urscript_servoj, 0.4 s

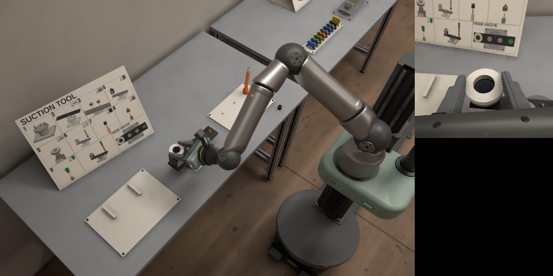R joints 81 55 59 110 -129 73 -58, 465 -494 150, 17 -88 -45, -98 -19 0, 47. Torso joints 493. Base. Camera 971 69 1249, -45 -38 -81, -66 75 1
servoj([1.4090, 0.9535, 1.0315, 1.9115, -2.2451, 1.2751, -1.0058])
rq_move(145)
set_torso([0.493])
set_base([0.000, 0.000, 0.0000])

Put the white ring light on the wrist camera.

servoj([1.3939, 0.9766, 1.0051, 1.9116, -2.2712, 1.2800, -0.9793])
rq_move(168)
